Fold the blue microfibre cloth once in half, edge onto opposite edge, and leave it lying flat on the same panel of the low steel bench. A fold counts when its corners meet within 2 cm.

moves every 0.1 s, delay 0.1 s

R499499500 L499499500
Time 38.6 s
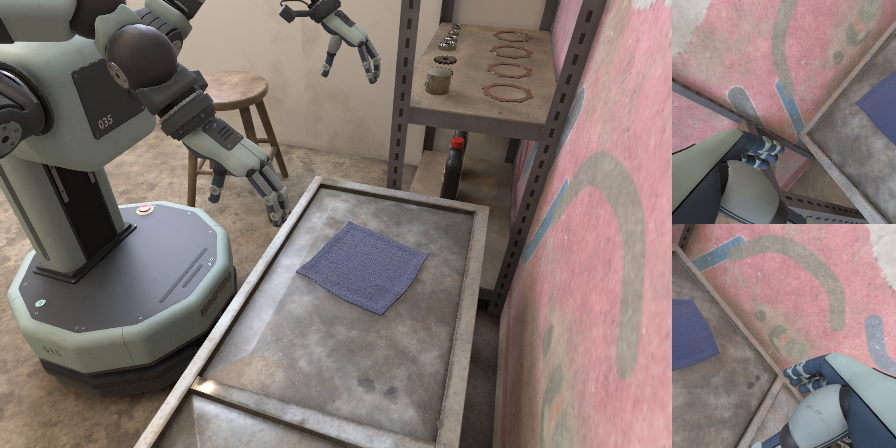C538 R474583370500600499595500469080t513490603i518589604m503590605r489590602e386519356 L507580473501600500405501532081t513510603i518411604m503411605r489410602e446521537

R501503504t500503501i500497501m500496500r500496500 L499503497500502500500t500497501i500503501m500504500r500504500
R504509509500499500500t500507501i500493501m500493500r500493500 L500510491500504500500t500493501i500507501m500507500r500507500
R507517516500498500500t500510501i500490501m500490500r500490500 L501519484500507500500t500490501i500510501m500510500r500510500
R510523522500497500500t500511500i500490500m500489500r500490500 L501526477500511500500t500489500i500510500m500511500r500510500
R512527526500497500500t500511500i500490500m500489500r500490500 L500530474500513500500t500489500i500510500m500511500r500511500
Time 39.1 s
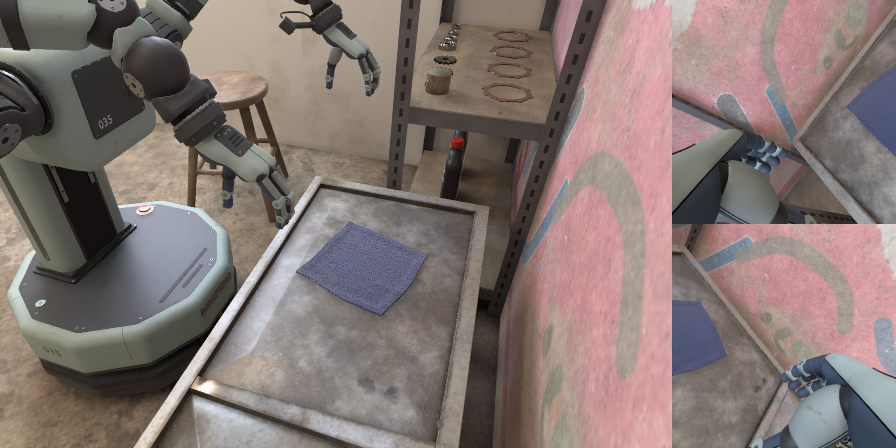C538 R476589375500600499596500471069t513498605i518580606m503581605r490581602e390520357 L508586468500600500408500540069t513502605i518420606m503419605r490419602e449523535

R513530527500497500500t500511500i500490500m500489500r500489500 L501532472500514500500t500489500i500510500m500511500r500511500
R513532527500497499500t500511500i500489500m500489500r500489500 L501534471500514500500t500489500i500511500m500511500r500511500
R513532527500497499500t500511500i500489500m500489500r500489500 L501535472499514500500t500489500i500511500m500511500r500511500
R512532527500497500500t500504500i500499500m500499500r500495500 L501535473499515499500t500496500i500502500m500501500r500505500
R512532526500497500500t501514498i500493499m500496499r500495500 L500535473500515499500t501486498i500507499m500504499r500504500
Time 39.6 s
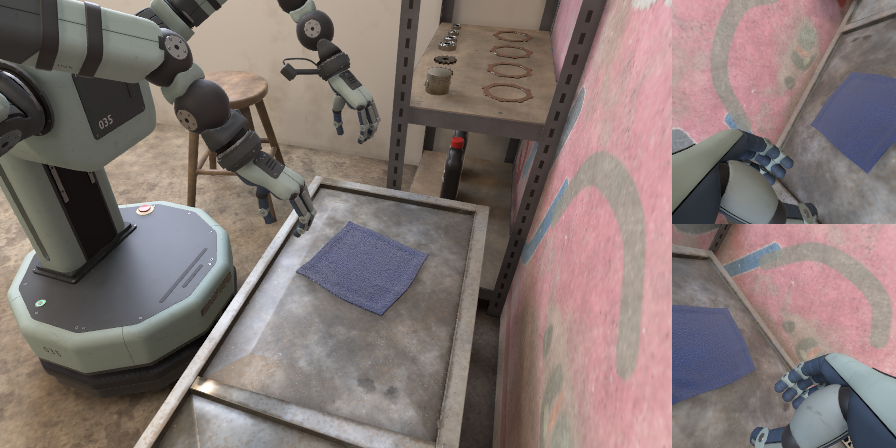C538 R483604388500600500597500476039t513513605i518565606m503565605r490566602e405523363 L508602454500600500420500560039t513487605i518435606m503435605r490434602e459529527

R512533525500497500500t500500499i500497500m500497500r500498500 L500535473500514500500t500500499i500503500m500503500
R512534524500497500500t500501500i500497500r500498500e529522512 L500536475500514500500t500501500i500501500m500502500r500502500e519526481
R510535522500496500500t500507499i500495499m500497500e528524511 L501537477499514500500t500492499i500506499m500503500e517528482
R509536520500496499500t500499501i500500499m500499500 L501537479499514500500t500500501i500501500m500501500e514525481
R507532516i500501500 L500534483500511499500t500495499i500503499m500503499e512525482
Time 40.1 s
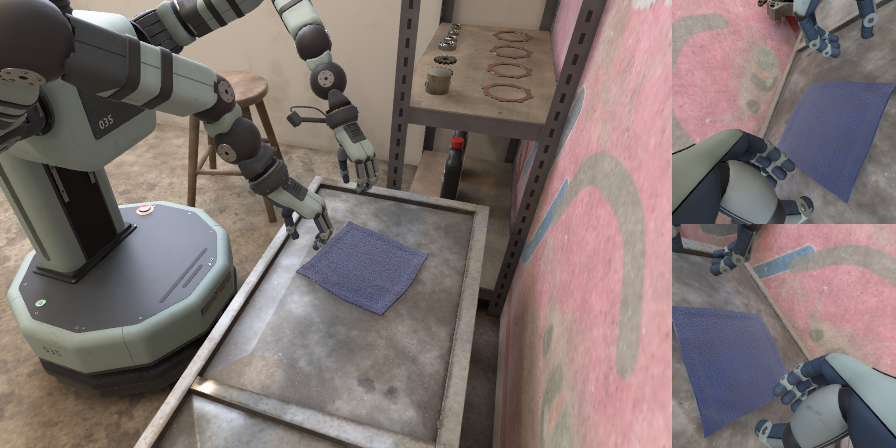C538 R489623402499600500598501482027t513520604i518559605m503561605r490561602e421533371 L509622440500600500439500579029t513481604i518440605m504438605r490439602e468541516

R505528511500499500500 L500530488500508499500t500505500i500497500m500500501e509522486
R503522507500499500500t500498500 L500523493500505500500t500504500m500499500
R501517503 L499517497
R500510501 L499510499
hold
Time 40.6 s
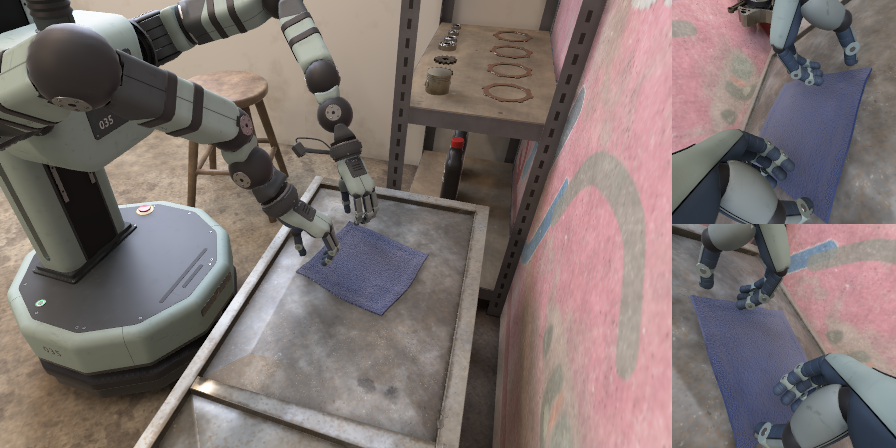C538 R492637407500600500599500485030t513518605i518561605m503560605r490561602e429542376 L509637434500600500451500587029t513482604i518440605m504439605r490439602e472551510

R499500500
hold
L499499500
hold
hold
R499499500 L499498500
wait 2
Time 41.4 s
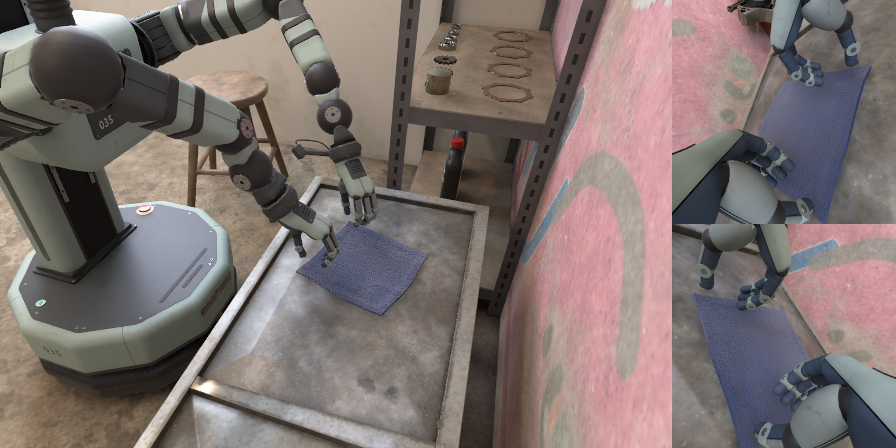C538 R492638407500600500599500485030t513518604i518561605m503560605r490561602e429543376 L509638433500600500450500587030t513482604i518440605m504439605r490439602e472551509

hold
R499500500 L499501500
R499506500 L499506500
R498512500 L498511501
R498513500 L498514501
R499511500 L498513501
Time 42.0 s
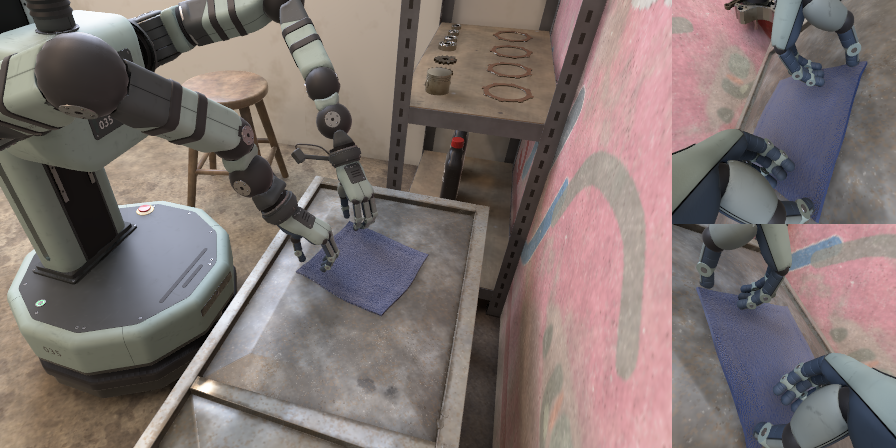C538 R491642407500600500599500485030t513518604i518561605m503560605r490561602e430544376 L509641434500600500450500587030t513482604i518440605m504439605r490439602e473553509

R500510501 L499510501500500499500
R500507500 L500507501
R499504500 L499505500t500499500r500502500
R499504500 L499504500t500495499i500502500m500501500r500505500
Lt501490499i500504500m500502500
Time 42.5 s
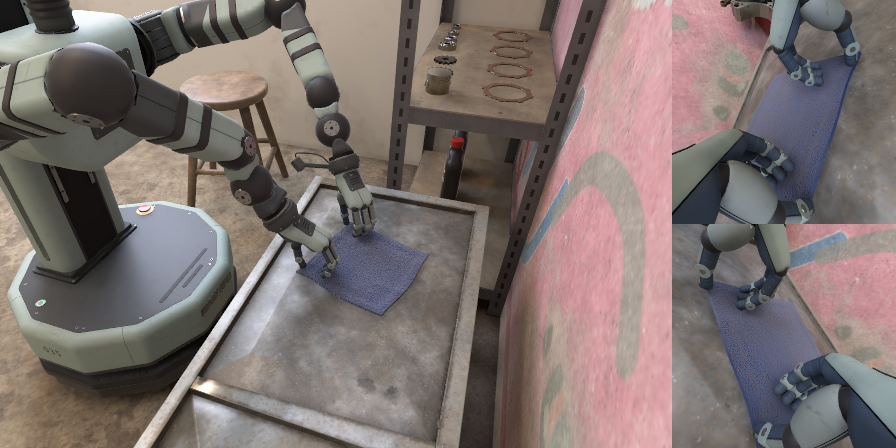C538 R491645408500600500599500485030t513518604i518560605m503560605r490561602e431547376 L509645434501600500450501587030t513482604i518440605m504439605r490439602e474555509

hold
Rt500501500m500501500 Lt500494499i500503500m500502500r500502500
Lt500499500r500503500
Rm500502501 Lt499502500r500503500
Ri500501501 Lt499503501
Rt500503500i500499501m500500501r500498500 Lt500501500r500502500
R500503499t500505500i500496500m500496500r500495500 L499503501t500496499i500503499m500502500
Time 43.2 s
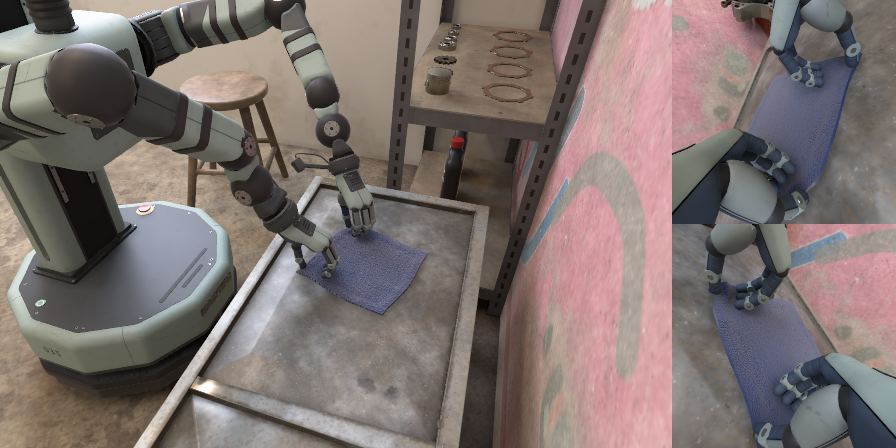C538 R491645408500600500599500485030t513518604i518560605m503560605r490561602e432548376 L509645433501600499450501587018t513474603i517444605m504443604r490446602e474556508

R501503499t500505500i500494500m500495500r500495500 L500503500t501493498i500504499m500503500
R502503499t500505500i500494500m500495500r500495500 L500503499
R502503499t500504500i500494500m500496500r500495500 L501503499t500496499i500503500
R502503499t500504500i500494500m500496500r500495500 L501502499t500497500i500503500m500501501r500501500
R502503499500499501500t500504500i500494500m500496501r500495500 L501502499
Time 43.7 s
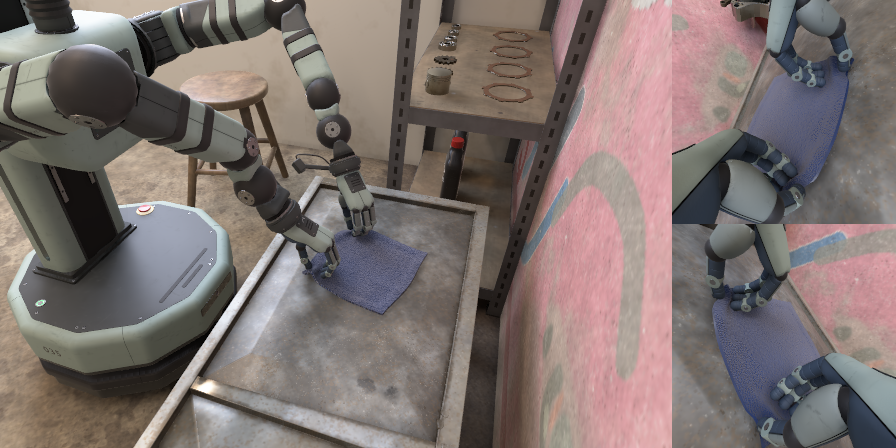C538 R493645407501600500599499485017t513524604i518553606m503554605r490554602e432548377 L509646433501600499450501587009t514468602i518448604m504446604r490448602e474556507

R501503499t500504500i500494500m500496501r500495500 L501502499t500498500i500502500m500501501r500502500
R501503499t500505500i500494500m500496500r500495500 L500502498t500497499i500502500m500501500r500502500
R502504499t500505500i500493499m500495500r500494500 L500502498i500502500r500502500
R502504499t500505500i500493499m500495500r500494500 L501502498t500497499
Ri500494498m500495500r500494500 Lr500501500
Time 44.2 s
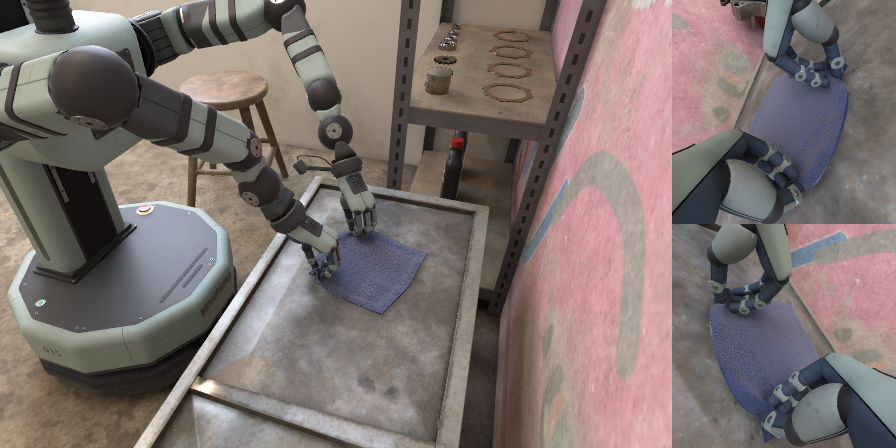C538 R495645407500600500599500485005t513528605i518544606m503547605r490546603e432549377 L510645431501600500450501587004t514467602i518451603m504449603r490451602e474556506

Rt500502499m500495500r500494500 Li500501500m500500501
Rm500494500 Lt500496499
R498503500i499500500m500494499 Lr500501500
R498500500t500510498i499498500m500499499 L499499501i500502500m500501500
R498496500t501515496i499496498m500499498 L499495501t500496499
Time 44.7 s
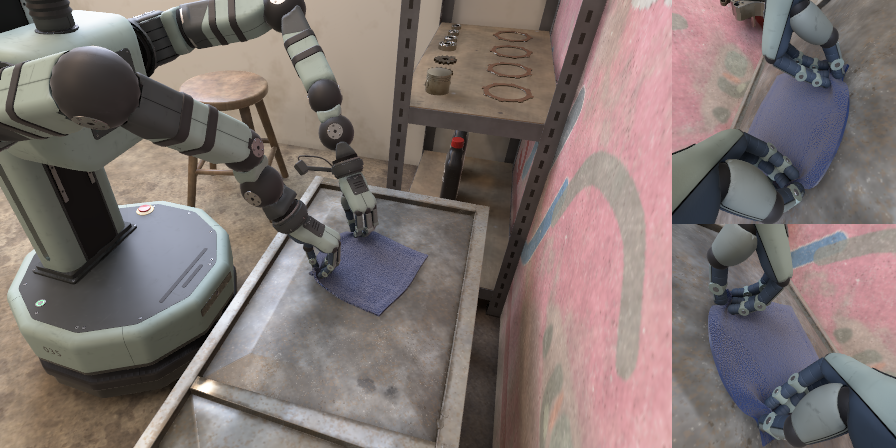C538 R495645407500600500599500485003t513525605i518542605m503541606r489539603e432549377 L510645431501600500450501587004t514467602i518451604m504450604r490452602e474556505

R498490500t501518495i500493497m501498498 L499489501t500496499r500501500
R499484500t501518495i500493497m501496498 L499483500t500496499i500503499
R499481501 L499480500500500501500m500501500
R499482500 L499482500t500496499r500501500
R499485500t501518494i499493497m500494497 L499486500
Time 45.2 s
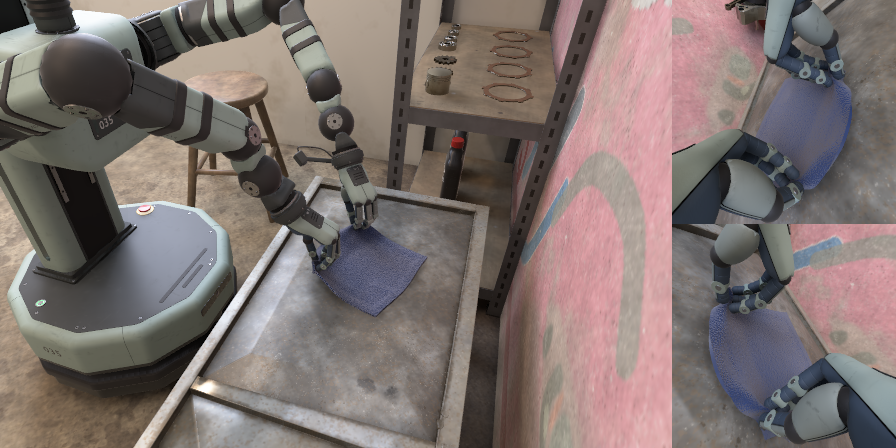C538 R495640407500600500599500486002t513527606i518541605m504544606r489539603e430544377 L510639431500600500450500587003t513466602i518451604m504450604r490453602e473552507

R499489500 L499489500501500500500t500495499i499504499m500502500
hold
R499498500 Lr500501500
Lt501494498i500505499m500502499
L499499500m500503499r500502500
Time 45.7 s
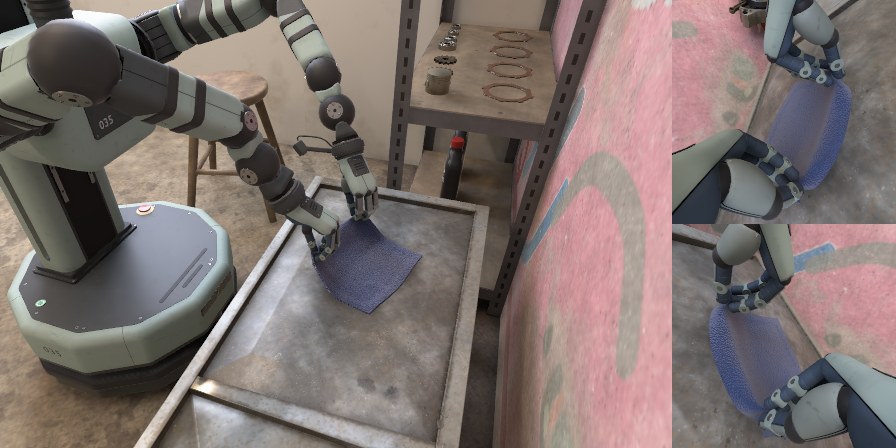C538 R495635407500600500599500485002t513527606i519541605m503544606r489538603e429541377 L510635431499600501450499587002t513465603i517451605m504451605r490454602e472549507

R501499499 L501498498
R508497494 L510496490499500499500i500505498
R515495488 L518494483498500498500
R519495484 L522494481
R522496481 L524496481
R524501480501500499500 L525501480500500500500
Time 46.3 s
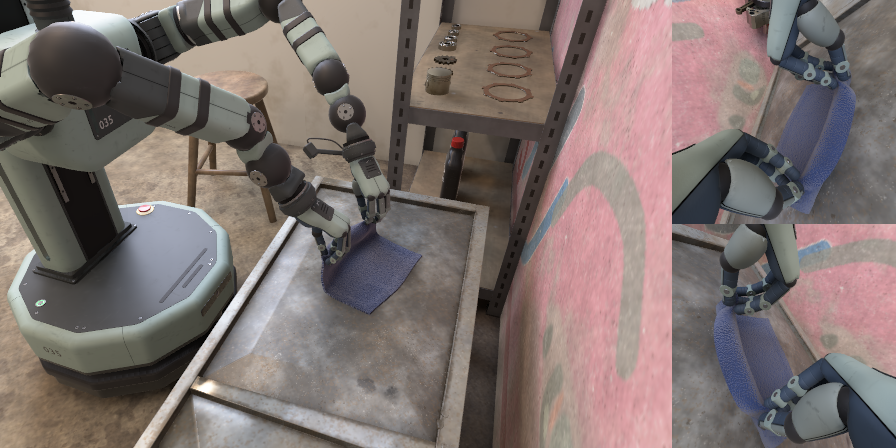C538 R500634403499600500599501485002t513527606i519541605m503544606r489538603e429542376 L517633425501600499450501587001t513465603i518452605m504452604r490456602e472551501

R524507480 L525507480
R521512483 L521512484
R516514488 L515514488
R509513492 L509513493
R504511496 L505511496
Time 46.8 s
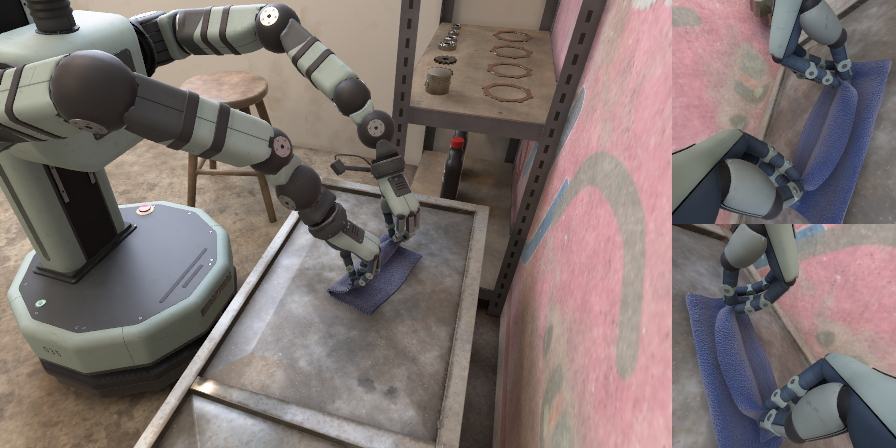C538 R513638394500600501599500485002t513527606i519541605m503544606r489538603e432550376 L529638416500600500450500587001t513465603i518452605m504452604r490456602e472562486

R502508499 L502507499
R500505500 L500505500
hold
R499500500
hold
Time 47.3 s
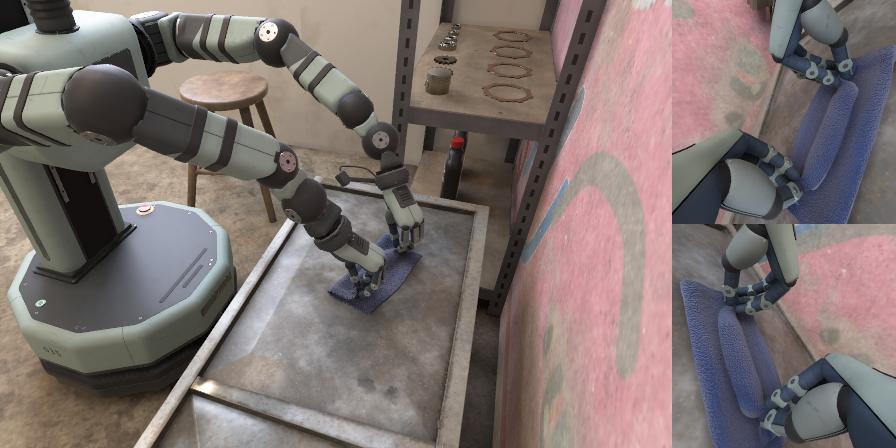C538 R514642392500600501599500485002t513527606i519541605m503544606r489538603e434553377 L531642415500600499450501587001t513465603i518452605m504452604r490456602e471567483

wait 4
L499499501
hold
hold
hold
Rt500514496i499497499m500497498r499503500 Lt500497499i500502499m500499500r499497501
Rt500501499i500511502m500509500r499514501 Lt500509501i500492501m500491501r500492501
Rt499487499i500523501m500521500r499525501 Lt499521502i500483501m500485501r500483501
Rt499482499i500525500m500523499r499525500 Lt499523501i500481500m500482500r500481500
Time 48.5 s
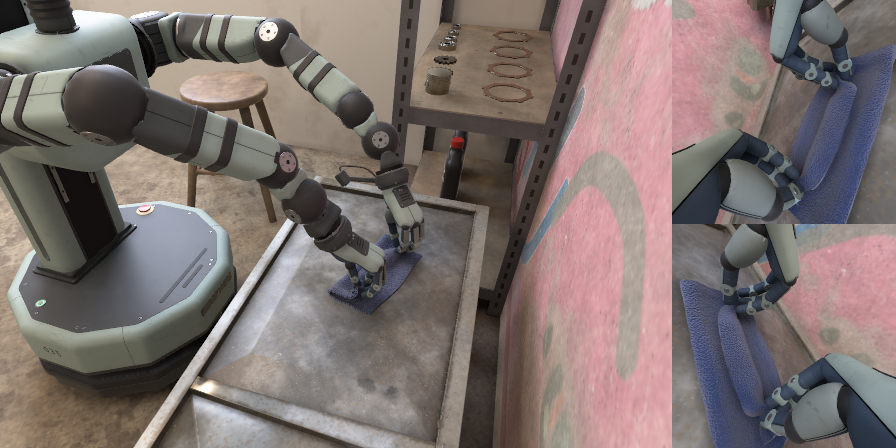C538 R514642392500600501599500485007t513528605i518546607m503549606r488547603e434553377 L531642415500600499450501587010t513469603i518448605m503447605r489450603e472567483

Rt500483499i499519499r501516499 Li500487500
Rt500491499i499510498r501508499 Lt500508500r500491499
Rt500497500m500502500r501504499 Lm500498500r500495499
Ri500501499
hold
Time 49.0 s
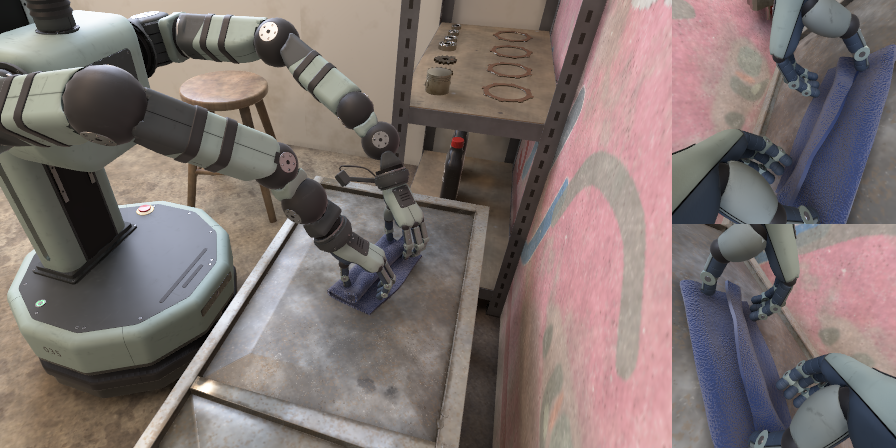C538 R514642392500600501599500485046t512510605i518569605m503569605r489569602e434553377 L531642415500600499450501587046t512490605i518432605m503431605r489431602e472567483

hold
R501498498499501499500 L501499501497499498500
R503497494499503497500 L505497500492498495500
R505496490498504496500 L510495499488497492500
R508497486498504496500 L515495497488496492500
R510498483499504495500 L517496496488496492500
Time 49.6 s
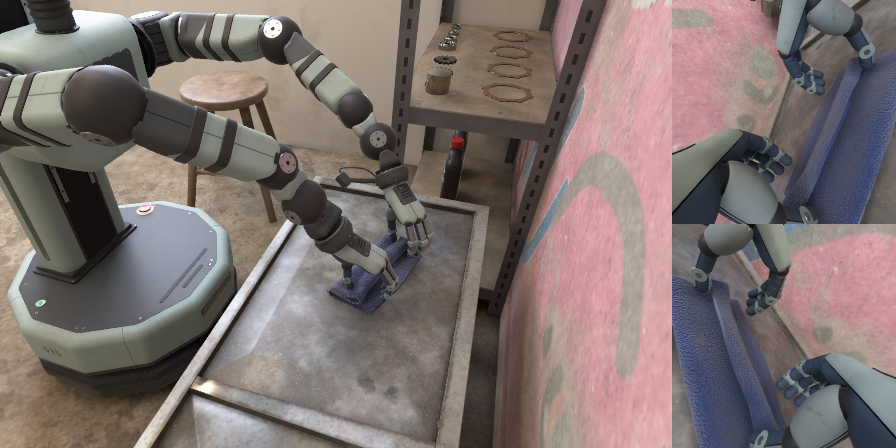C538 R516641390504600499598496482046t512510605i518569605m503569605r489569602e434553377 L533641414507599489448513585046t512490605i518431605m503431605r489431602e473567488

R511499482499504495500 L518497495487496491500
R510499483499504496500 L517498496487496491500
R508499486498504496500 L515498498487496492500
R505502490498503496500 L510500499490497494500
R503505495 L505504499
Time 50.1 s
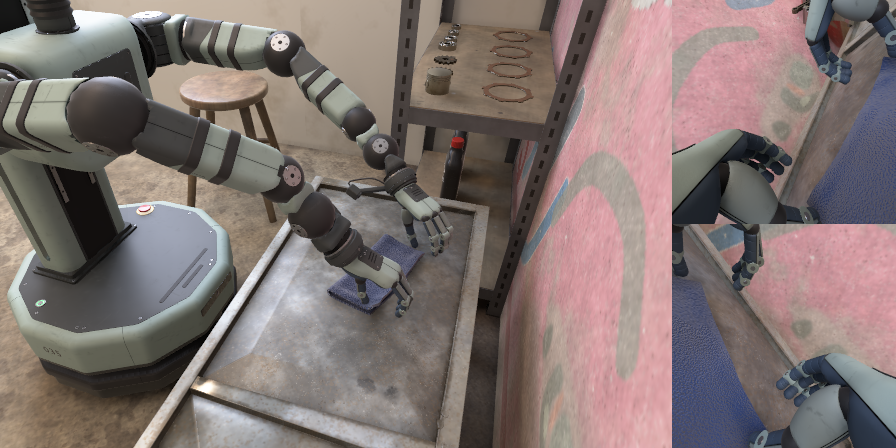C538 R522641381511599496596488474046t512510605i518569605m503569605r489569602e434557376 L544639411524592468446540574046t512490605i518431605m503431605r489431602e474576492

R502505497 L502505499499500499500
R500503499 L500504499
R499497500 L499497500
R498487501e498497496 L498487501
R495473502e493484493 L496473503e505482513
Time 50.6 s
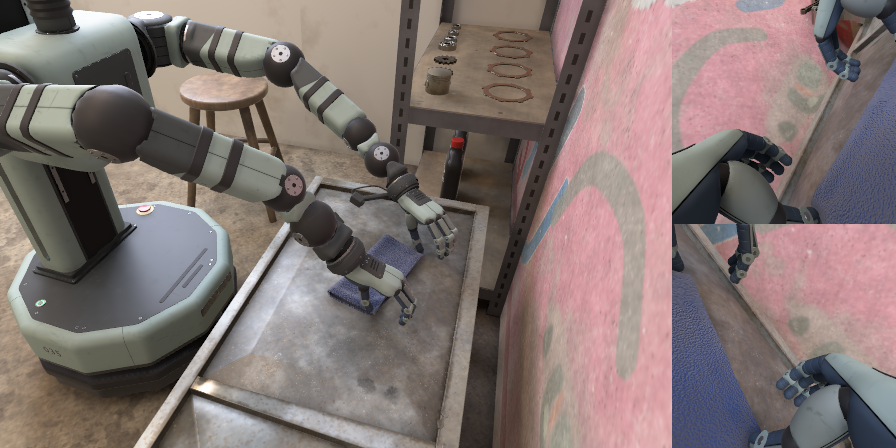C538 R523643379513599495595486474046t512510605i518569605m503569605r489569602e435559376 L545641410526590465446544572046t512490605i518431605m503431605r489431602e473579491

R489459503 L492461506
R480453505501500500500 L485454511
R470456509 L478456516
R462463511 L471463520
R456470513 L465470524
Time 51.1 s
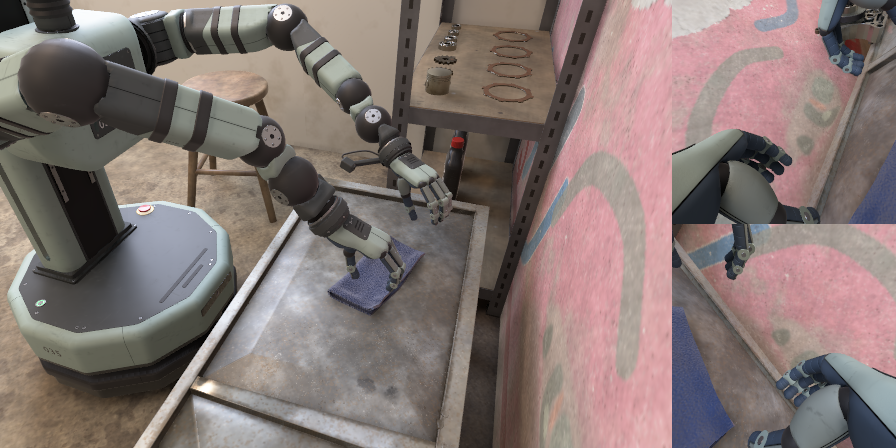C538 R517625381514599496595486474046t512510605i518569605m503569605r489569602e426542371 L541624414527590465446544572046t512490605i518431605m503431605r489431602e475562503

R451478514 L461477527
R449484515 L459483529
R452489514e477484492 L461488527e489489538
R458493512 L466493523500500501500
R472497508 L477497515
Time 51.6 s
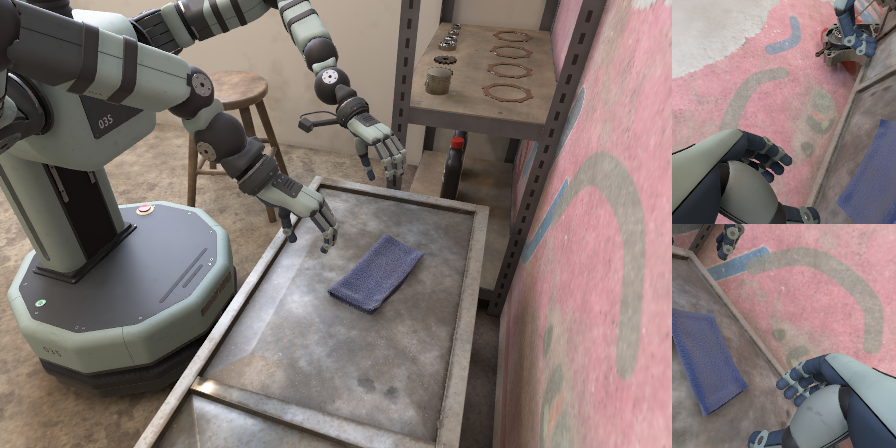C538 R489612388514599496595485474046t512510605i518569605m503569605r489569602e411528365 L519610429527590465447545572046t512490605i518431605m503431605r489431602e469549525

R488499504 L489498507
R497500501
hold
hold
hold
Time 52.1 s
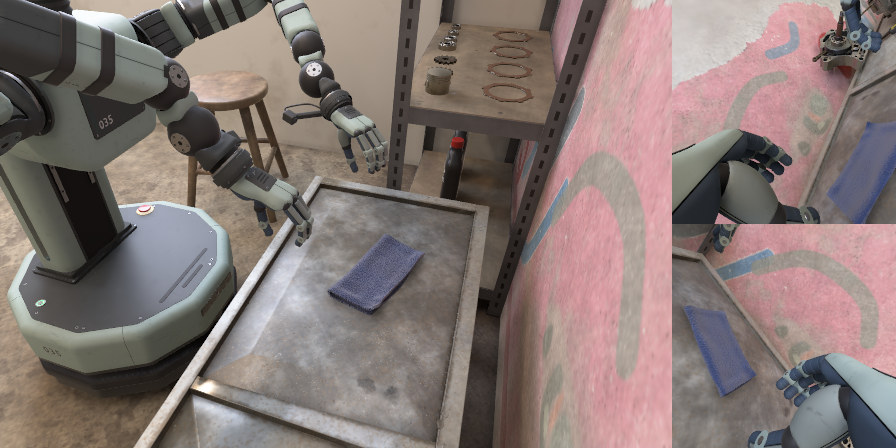C538 R482611390513599496595486474046t512510605i518569605m503569605r489569602e408525364 L513609433526590465446544572046t512490605i518431605m503431605r489431602e467548531

hold
L500500499
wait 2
R501500499
R509500497
R519500495 L500499500
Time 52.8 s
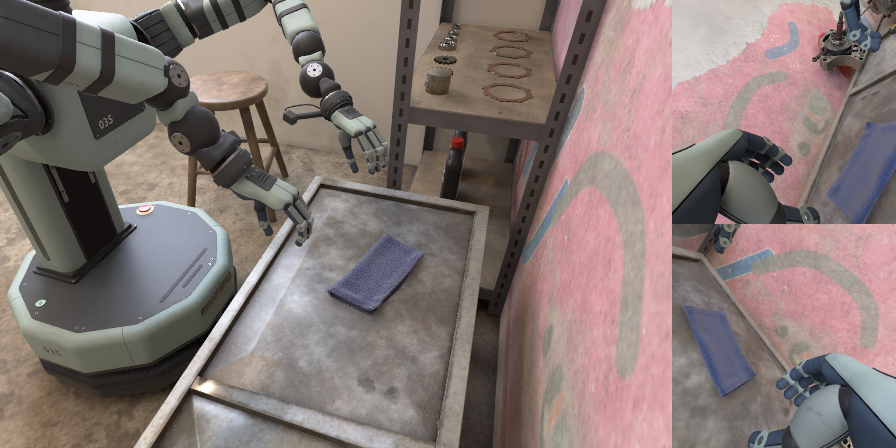C538 R482611390513599496596486474046t512510605i518569605m503569605r489569602e408525364 L514609433526590465446544572046t512490605i518431605m503431605r489431602e467548531

R532501491
R542504487
R548508486
R549513486
R547520486
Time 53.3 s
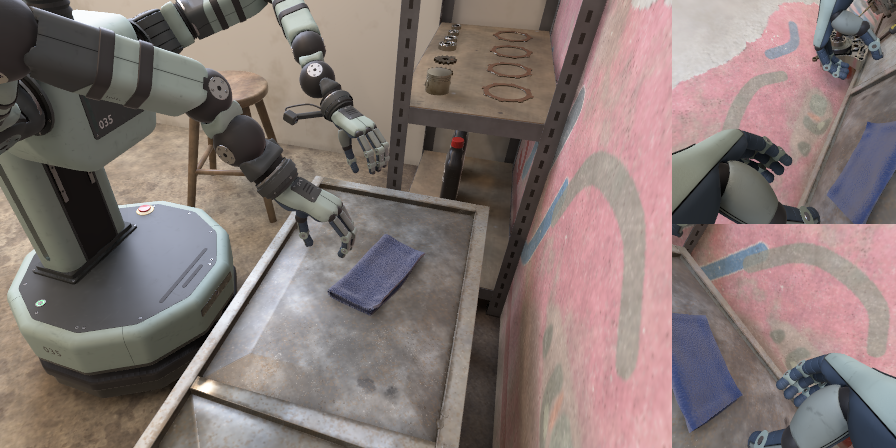C538 R501613385513599496596487474046t512510605i518569605m503569605r489569602e417532367 L514609433526590465446544572046t512490605i518431605m503431605r489431602e467548531

R543527487
R534535489
R525540492
R514539496
R506535498
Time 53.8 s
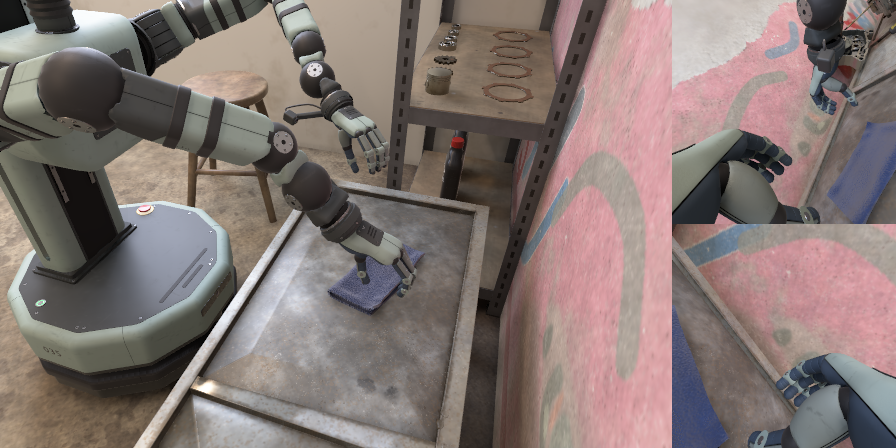C538 R521627380512599496596487474046t512510605i518569605m503569605r489569602e432550375 L514609433526590465446544572046t512490605i518431605m503431605r489431602e467548531

R502527499
R500519500
R499512500e502513499
R499507500
R499503499
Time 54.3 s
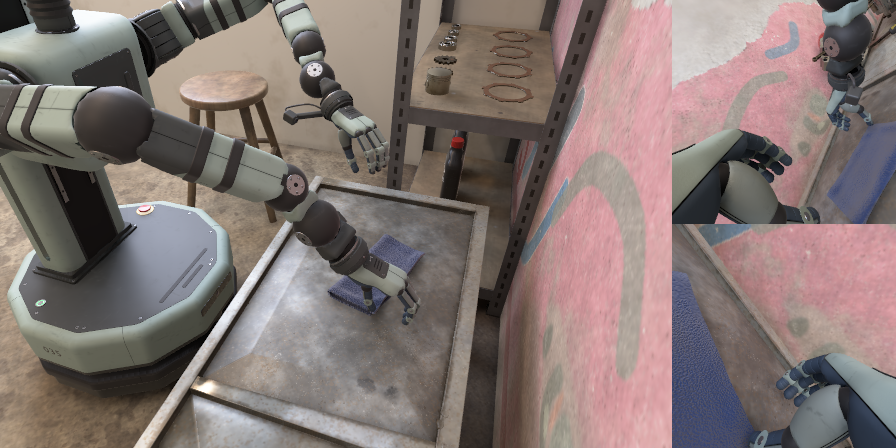C538 R524643379513599496596487474046t512510605i518569605m503569605r489569602e435560376 L514609433526590465446544572046t512490605i518431605m503431605r489431602e467548531

hold
hold
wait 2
R499498500
R499490500
R499480500
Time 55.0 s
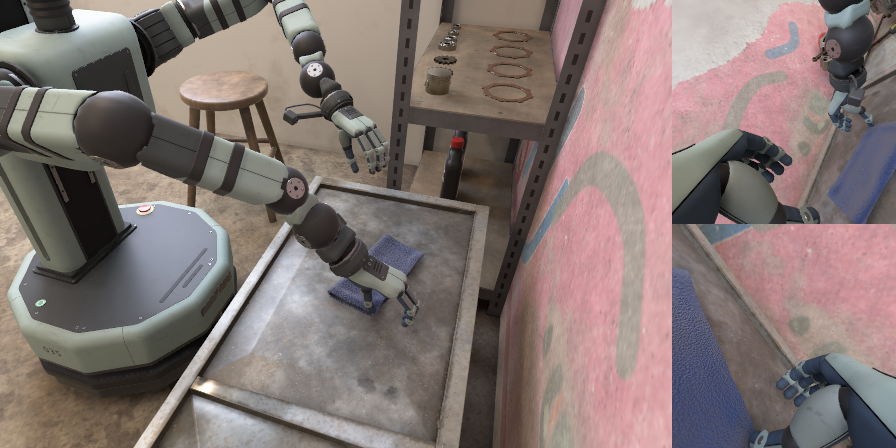C538 R524643379513599496595487473046t512510605i518569605m503569605r489569602e435561376 L514609433526590465446544572046t512490605i518431605m503431605r489431602e467548531

R497471501
R494465502
R488460503
R479458505
R468462509
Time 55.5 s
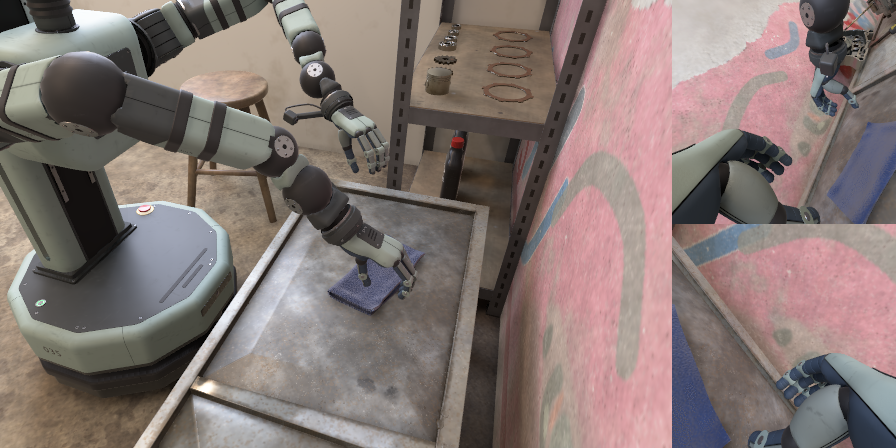C538 R520626380513599496595486474046t512510605i518569605m503569605r489569602e431549374 L514609433526590465446544572046t512490605i518431605m503431605r489431602e467548531

R459468512e473468485
R453476514e471473484
R450483514
R450489514
R452493514
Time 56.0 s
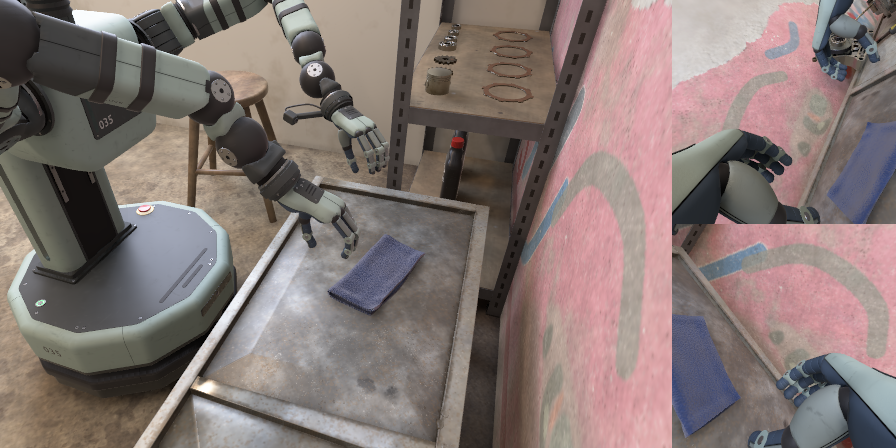C538 R497612386514599496595485474046t512510605i518569605m503569605r489569602e416532366 L514609433526590465446544572046t512490605i518431605m503431605r489431602e467548531

R462497511
R474499508
R486500504
hold
hold
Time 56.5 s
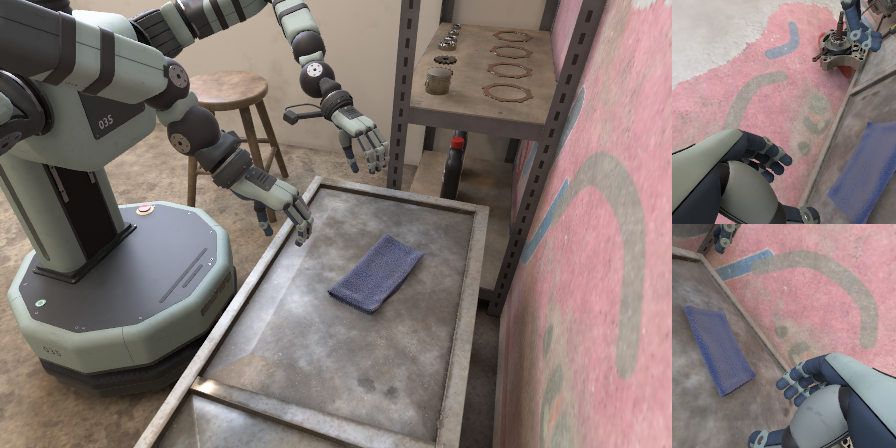C538 R482611390514599496595486474046t512510605i518569605m503569605r489569602e408525364 L514609433526590465446544572046t512490605i518431605m503431605r489431602e467548531

hold
hold
hold
hold
hold
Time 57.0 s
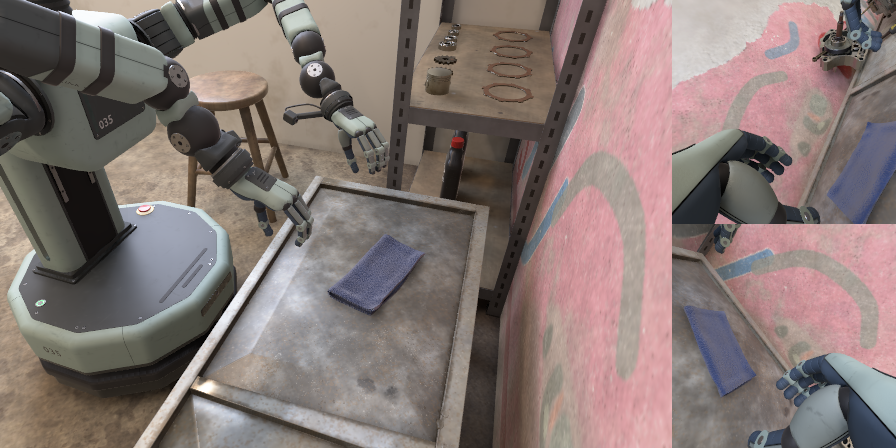C538 R482611390513599496596486474046t512510605i518569605m503569605r489569602e408525364 L514609433526590465446544572046t512490605i518431605m503431605r489431602e467548531

hold
hold
hold
hold
hold
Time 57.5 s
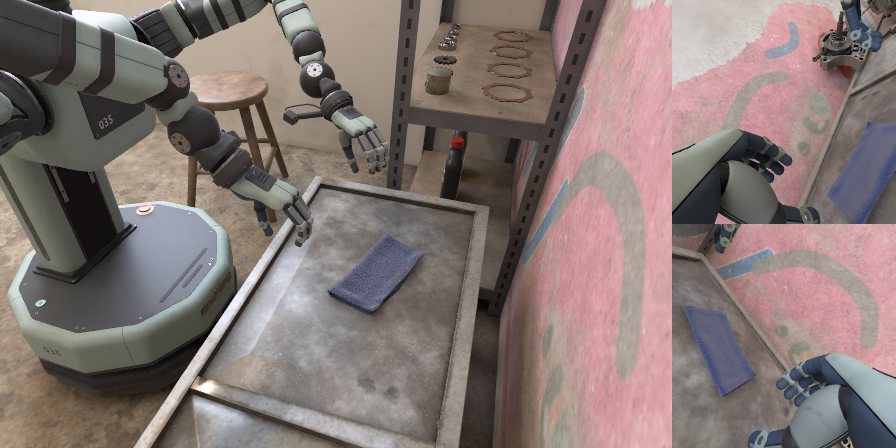C538 R482611390513599496596486474046t512510605i518569605m503569605r489569602e408525364 L514609433526590465446544572046t512490605i518431605m503431605r489431602e467548531

done
